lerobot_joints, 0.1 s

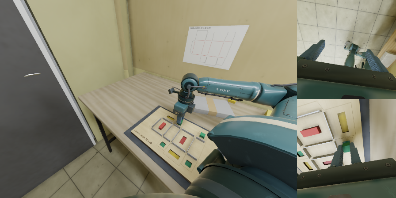R joints 83 94 -83 128 -90 90 20, 308 -387 47, 0 0 -100, 25 -97 0, 19. L joints 73 79 -56 118 -84 107 -124, 360 369 127, 0 0 -100, 30 -95 0, 110. Torso joints 328. Base. Head -34 35. Camera 102 -50 424, 68 -46 -57, -56 -83 0
{"right_j1.pos": 83.0, "right_j2.pos": 93.8, "right_j3.pos": -82.8, "right_j4.pos": 128.1, "right_j5.pos": -89.5, "right_j6.pos": 90.1, "right_j7.pos": 19.8, "right_grip.pos": 17, "left_j1.pos": 73.5, "left_j2.pos": 79.4, "left_j3.pos": -55.6, "left_j4.pos": 117.8, "left_j5.pos": -84.3, "left_j6.pos": 107.4, "left_j7.pos": -124.4, "left_grip.pos": 100, "t1.pos": 328.0, "forward.pos": 0.0, "left.pos": 0.0, "turn_left.pos": 0.0, "pan.pos": -34.3, "tilt.pos": 34.5}

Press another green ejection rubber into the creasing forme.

{"right_j1.pos": 82.2, "right_j2.pos": 93.7, "right_j3.pos": -83.4, "right_j4.pos": 127.9, "right_j5.pos": -90.3, "right_j6.pos": 89.0, "right_j7.pos": 19.6, "right_grip.pos": 0, "left_j1.pos": 73.5, "left_j2.pos": 79.4, "left_j3.pos": -55.6, "left_j4.pos": 117.8, "left_j5.pos": -84.3, "left_j6.pos": 107.4, "left_j7.pos": -124.4, "left_grip.pos": 100, "t1.pos": 328.0, "forward.pos": 0.1, "left.pos": 0.0, "turn_left.pos": 0.0, "pan.pos": -34.3, "tilt.pos": 34.5}
